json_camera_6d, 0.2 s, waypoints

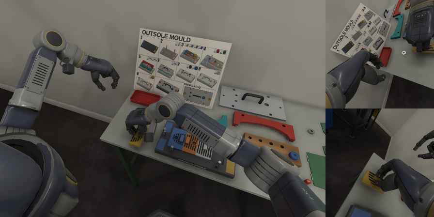R -100 96 641, -6 62 78, -94 -30 17, 7, tips 15 36 124, 24 58 126, 6 59 125, -10 42 56, -22 41 51. L -221 -90 651, 0 64 77, -91 33 -27, 24, tips 15 -27 125, 23 -66 125, 7 -66 125, -10 -40 66, -21 -39 59. Base. Camera 607, 0 -64 -77
{"right": {"position": [-0.100, 0.096, 0.641], "rotation": [-0.340, 0.725, -0.600, -0.938, -0.302, 0.167], "gripper": 0.007, "thumb": [0.015, 0.036, 0.124], "index": [0.024, 0.058, 0.126], "middle": [0.006, 0.059, 0.125], "ring": [-0.010, 0.042, 0.056], "little": [-0.022, 0.041, 0.051]}, "left": {"position": [-0.221, -0.090, 0.651], "rotation": [0.422, 0.696, -0.581, -0.907, 0.326, -0.267], "gripper": 0.024, "thumb": [0.015, -0.027, 0.125], "index": [0.023, -0.066, 0.125], "middle": [0.007, -0.066, 0.125], "ring": [-0.010, -0.040, 0.066], "little": [-0.021, -0.039, 0.059]}, "base": [0.000, 0.000, 0.000]}

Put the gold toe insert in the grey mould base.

{"right": {"position": [-0.085, 0.077, 0.612], "rotation": [-0.340, 0.724, -0.599, -0.938, -0.303, 0.167], "gripper": 0.000, "thumb": [0.018, 0.061, 0.113], "index": [0.021, 0.044, 0.120], "middle": [0.005, 0.047, 0.120], "ring": [-0.010, 0.043, 0.056], "little": [-0.022, 0.042, 0.051]}, "left": {"position": [-0.221, -0.089, 0.650], "rotation": [0.422, 0.696, -0.581, -0.907, 0.327, -0.267], "gripper": 0.024, "thumb": [0.015, -0.027, 0.125], "index": [0.023, -0.066, 0.125], "middle": [0.007, -0.066, 0.125], "ring": [-0.010, -0.040, 0.066], "little": [-0.022, -0.039, 0.059]}, "base": [0.000, 0.000, 0.000]}
